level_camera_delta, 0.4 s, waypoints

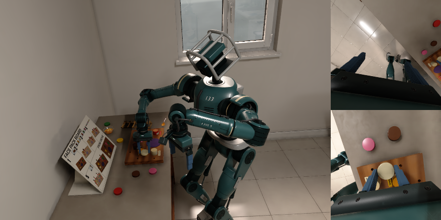R -209 934 1230, -1 97 -24, -100 -1 1, 45. L 4 666 812, 0 100 0, -52 0 86, 110. Base. Camera 1017, -4 47 88, 100 9 0

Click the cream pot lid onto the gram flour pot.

R551505542501500499490 L500500500 B500500500
